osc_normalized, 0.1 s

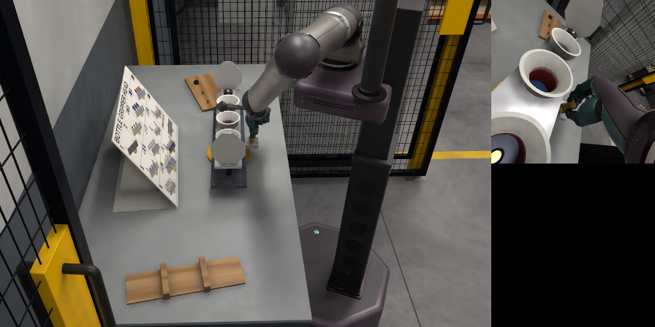R 294 48 93, -1 -7 -100, 30 -95 7, 8, tips 15 34 124, 23 60 125, 6 54 124, -10 43 56, -22 42 51. Base. Camera -146 1282 1033, 27 -72 -63, -93 -36 0

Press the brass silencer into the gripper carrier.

[-0.001, -0.001, -0.010, 0.000, 0.000, 0.000, 1.00, 0.000, 0.011, -0.006, 0.000, 0.000, 0.000, 0.000, 0.000, 0.000, 0.000, 0.000, 0.000, 0.000, 0.000, 0.000, 0.000, 0.000, 0.000]
